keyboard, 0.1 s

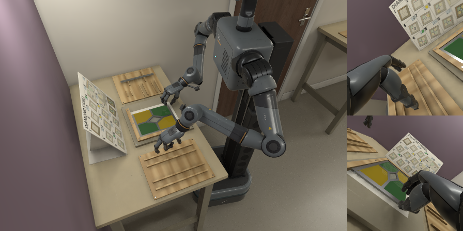R -30 1016 1049, -31 94 -15, -84 -34 -42, 27, tips 17 25 124, 25 68 124, 6 68 124, -13 40 67. L -24 948 690, 0 100 0, 93 0 38, 96, tips 17 10 122, 29 -103 125, 6 -103 124, -13 -40 67. Base. Camera 1061, 0 73 68, 100 0 0

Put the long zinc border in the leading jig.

R> d1 r6 w1 x1 L> x1
